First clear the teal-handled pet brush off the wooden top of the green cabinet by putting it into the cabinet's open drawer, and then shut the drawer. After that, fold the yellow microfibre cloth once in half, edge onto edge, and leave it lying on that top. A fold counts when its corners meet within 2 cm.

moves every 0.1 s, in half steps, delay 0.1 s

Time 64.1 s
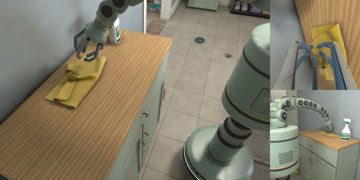C547 R439627417444582515504521402030t500479692i520493692m513517691r487517691l480493691e529544392

R501496413496484488500
R501500413496484488500
R503500415496486488500
R500506422496486488500
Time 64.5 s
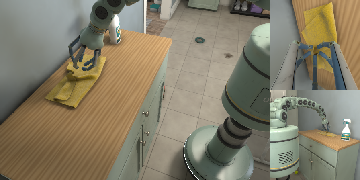C547 R439626399450586507516518403030t500479692i520493692m513517691r487517691l480493691e528541385

R500516434495488491500
R496528455496492495500
R496540472
R497546487499498498500
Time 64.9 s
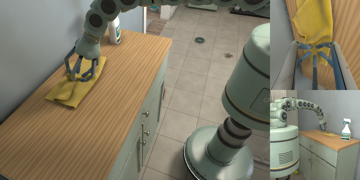C547 R439631386454589502524514404030t500479691i520493692m513517691r487517691l480493691e525544378

R498542491
R498530497
R499522498
R500514500
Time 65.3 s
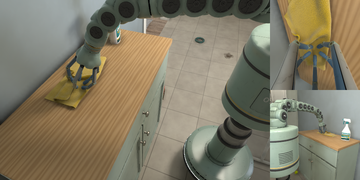C547 R439639384455589501525514404030t500479691i520493692m513517691r487517691l480493691e524551377

hold
hold
R506504498
R516506495
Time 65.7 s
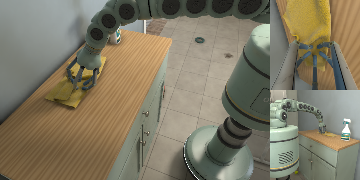C547 R439640384455589501525514404030t500479691i520494691m512517691r487517691l480493691e524552377

R534504492
R544502489i503499501
R553504487m502503502
R553502487i504499501m503504502
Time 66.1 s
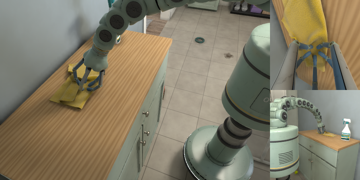C547 R447640382454589501525514404028t500479692i518494691m511515690r487517691l480493691e527545377

R555502486i505499501
R553504487
R552502485m503505501
R553504487i505498502m504505502
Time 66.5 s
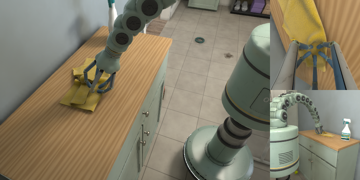C547 R458640379454589501525514404029t500479691i519494691m511516691r487517691l480493691e533536378

R550502487
R553504487m504505502
R553504487
R553502487
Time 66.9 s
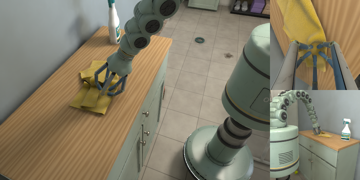C547 R469640376454589502525515404029t500479691i520494691m512516691r487517691l480493691e537530378

R552504485
R551502488
R535480493m504505502
R518460497
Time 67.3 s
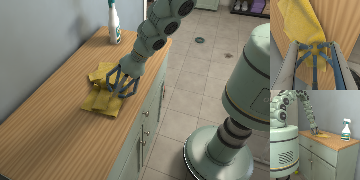C547 R480639373454589502525515404031t500479691i521493692m513518692r487517691l480493691e542525373

R503444500i501500500m501501500
R495438504i498501499m498497499
R486442518499500496500i497501499m497496499e513466546
R476458538501500492500m498497499
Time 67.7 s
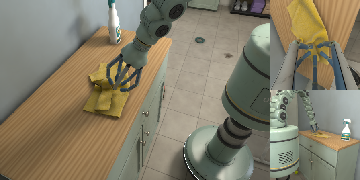C547 R481627374455589501525514404032t500479692i522493692m514520692r487517691l480493691e547516375

R465480562502500486500
R457498581504500482500e466532538
R454512591505502481500e448542515
R447508586507500482500e441542505
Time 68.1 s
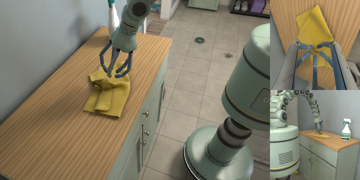C547 R474624388465594501527511404030t500479692i521493692m513517692r487517691l480493691e544517388

R453508577505500484500e439550509
R457510569505498486500e444558515
R465508552504498489500e457556516
R474508535502500493500
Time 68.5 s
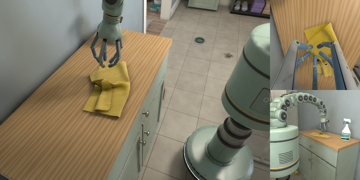C547 R466626405477597503529509405030t500479692i521493692m513517692r487517691l480493691e532528391

R485504519503500498500
R492502506
hold
hold
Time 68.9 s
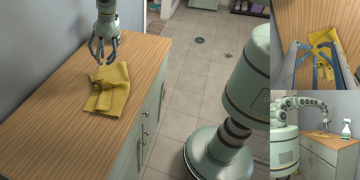C547 R463627408480598504529510405030t500479691i521493692m513517692r487517691l480493691e528536393

hold
hold
hold
R500500497
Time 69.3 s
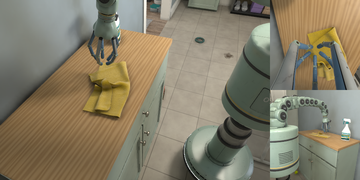C547 R463627408480598504529510405030t500479691i521493692m513517692r487517691l480493691e528535392

hold
hold
hold
R496510511498506501500
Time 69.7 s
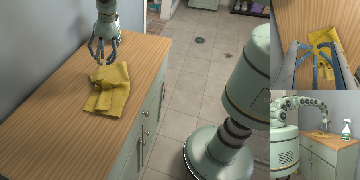C547 R463627408480598504529510405030t500479691i521493692m513517692r487517691l480493691e528535392

R488520524498514504500
R484528538496520505500
R480528540498522507500
R482532539498520507500
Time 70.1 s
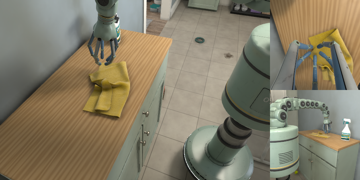C547 R460631413478597504519509402030t500479692i521493692m513517692r487517691l480493691e527541394

R484532535498518507500
R490530523499512506500
R496528511500506503500
R497524502
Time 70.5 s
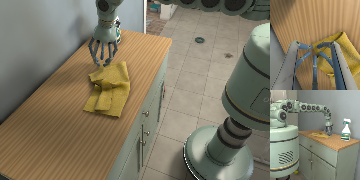C547 R458638419476597506508508401030t500479692i521493692m513517692r487517691l480493691e525551398

R499522506501502502500
R507516510501504502500
R513508517500508500500
R519506528500510500500
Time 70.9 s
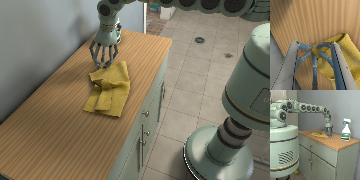C547 R458641421475597506505508400029t500479691i518494691m512516691r487517691l480493691e526554398

R523504533500512500500
R527504535500514500500
R525504536502514499500i504499501
R526504533502514499500i504499502m501502501
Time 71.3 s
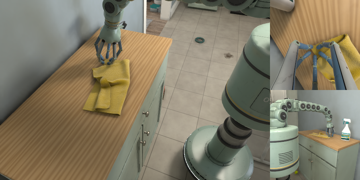C547 R463641428475596508496508400029t500479692i518494691m512516691r487517691l480493691e528550401

R526502533500514497500i505498502
R521488527500510497500m502503502
R512470519500506500500i505498502
R505452506
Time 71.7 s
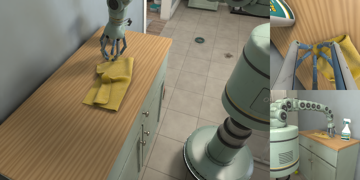C547 R467640434477597511487508401031t500479691i522493692m513518692r487517691l480493691e530548403

R499442498503498500500i499500499m499499499
R488448484503490500500i497501499
R480460470504480502500
R474478462506474501500
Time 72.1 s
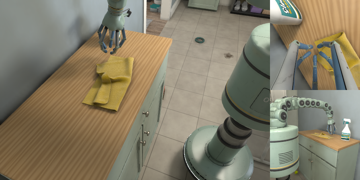C547 R466629432475596511492509401030t500479691i521493692m513517692r487517691l480493691e531540403

R471492459507472502500
R470502458507470502500
R470502458505468504500
R471502459505470504500
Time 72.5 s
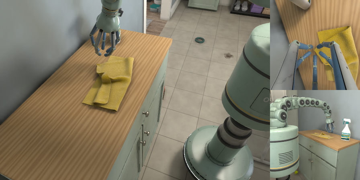C547 R459627423471595510513514402030t500479691i520493692m513517691r487517691l480493691e530538398

R474500462505472504500
R477500470504478505500
R483500478502486503500
R493500490501492502500
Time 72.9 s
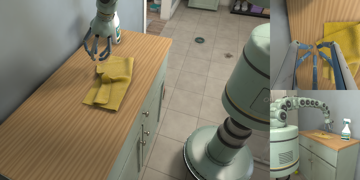C547 R454627416467594507530518406030t500479691i520493692m513517691r487517691l480493691e528538396

R498500497
hold
hold
hold
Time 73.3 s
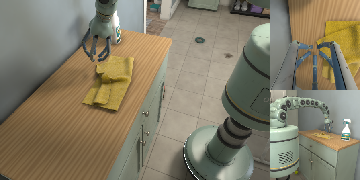C547 R453627415467594507533519407030t500479692i520493692m513517691r487517691l480493691e528539395

hold
R501500502
hold
hold
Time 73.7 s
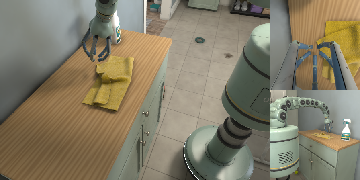C547 R453627415466594507533518407030t500479691i520493692m513517691r487517691l480493691e528538395

R501500502
hold
hold
R515504503498502494500
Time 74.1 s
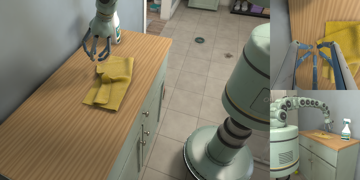C547 R453627415466594507532518407030t500479692i520493692m513517691r487517691l480493691e528538395

R533506507496502485500
R551506514496500478500
R562508518494500472500
R567508519492502470500
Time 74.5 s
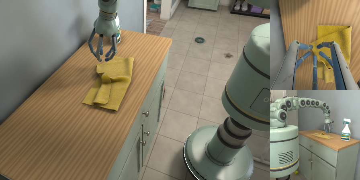C547 R462628417478597505534512407030t500479691i520493692m513517691r487517691l480493691e528538397

R569512518494502469500
R562520515495502474500
R550530512495500481500
R540536510497500490500
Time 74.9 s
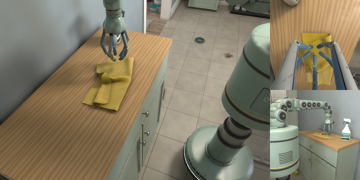C547 R477632421497600501534502406030t500479691i520493692m513517691r487517691l480493691e527542401

R529538508499500496500
R517536502
R507530502
R506520498500502500500
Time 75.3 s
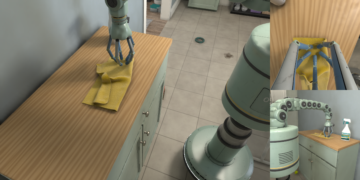C547 R482640422500600500534500406030t500479691i520493692m513517691r487517691l480493691e528544403

R509512495500504500500
R518506494500508500500
R525506490502512499500r500500501
R531506488499514498500i502499500
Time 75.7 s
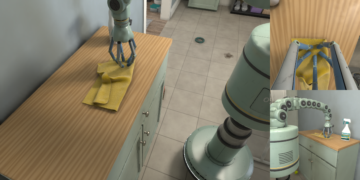C547 R485641421499600500530500404029t500479691i519494691m512516691r488517691l480493691e529543403

R531506488499514498500
R530504487499514498500i503499501
R531504484499516498500m501502501
R529506485500516497500t500499500
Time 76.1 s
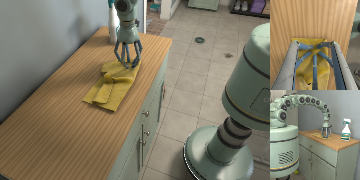C547 R491641419499600500519500402028t500479691i520494691m512516691r488516691l480493691e533536403

R531506484500514497500m502502501
R529504482499514498500i503499501r499501500
R529500485499514498500
R521480491r499502501
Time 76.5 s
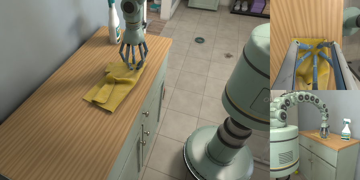C547 R497641416499600500508500400029t500479691i520494691m512517691r488517691l480493691e537532403

R508456497m502502502
R497442500500502500500i500500501m500501500
R490442500i499500499m499499499r501499499
R466454506500500503500i498501499
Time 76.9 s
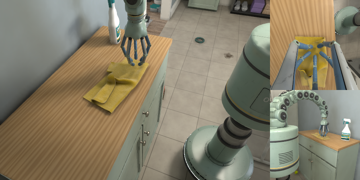C547 R498632415499600501505501400032t500478691i522493692m513519692r487518692l480493691e540524403

R440472514502500509500
R423492519503500510500
R416508519504500512500
R415512517505500514500
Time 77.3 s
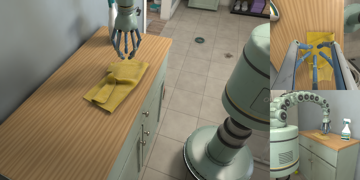C547 R485627418494600501505501400030t500478691i520493691m513517691r488517691l480493691e536526401

R421510518505500514500
R438508515504500512500
R454508513503500510500
R476504505
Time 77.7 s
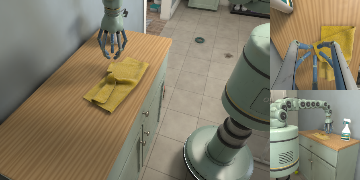C547 R470629421487599503505504400030t500478691i520493691m513517691r488517691l480493691e528541399

R490502503
hold
hold
R501516502500504497500t500502499i498501499m499498499r501498499l503501499
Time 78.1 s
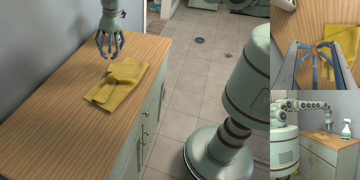C547 R468629421485599504505505400030t500478691i520493691m513517691r488517691l480493691e527544400

R505532504498508494500t500506498i492503497m495493497r505493497l509503497
R507544502497508492500t500501500i498500500m499499500r501499500l502501500
R507542502497506492500t500504499i494502498m496495498r504495498l506502498
R506536501498504494500t500498502i504499502m502503502r497504502l495498502
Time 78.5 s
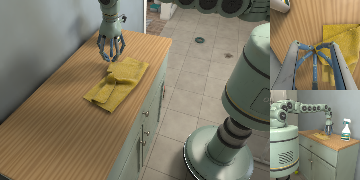C547 R469636422490599503501503400022t500481690i516495690m510514690r490513690l485495690e526551401

R503530500t500498501
R499524498m503504502
R498522501
R500514503
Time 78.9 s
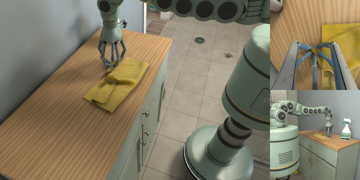C547 R470642422492600503499503400027t500480691i518494691m511516691r488516691l481494691e525559404

Re500472507
R500510500i502499501
Rm501502502
Ri503499502
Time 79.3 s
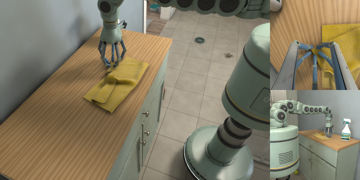C547 R470642422492600503500503400027t500480691i517494690m511515690r488516691l481494691e525556405

Rt500503500i501500502m500501502r501498501l503501500
Rt500505500i498501501m498498501r503497500l505502500
Rt500505500i497501501m498497501r503496500
Rt500505500i496501501m498497501r503495500l505502500
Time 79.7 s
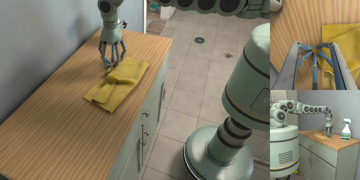C547 R470642422492600503500503400022t500483691i516495691m510514691r490514692l484495692e525556405

Rt500505500i497501501m498497501r503496500l505502500
Rt500505500i496501500m497496500r503496500l505502500
Rt500505500i496501500m500499500r504495500l505502500
Rt500505500i496501501l505502500
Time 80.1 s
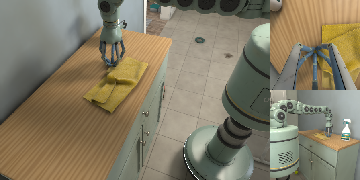C547 R470642422491600502500502400014t500489692i511496691m509512691r492511692l489496692e525556405

Rt500506499i497501500r504494499l506502499
Rt500506499i496501500r505494499l507502499
Rt500507499i495502500r502498499l508502499
hold
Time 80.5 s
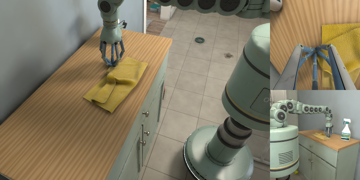C547 R469642422491600503500502400011t500492692i509497692m509512691r493509693l491497693e525555405

R502512499t500503499i494502499l503501498
Ri493502499
Rt500508497i492502497m497496499r505493497l511504496
Rt500513494i486505493m492489495r510486493l519506492
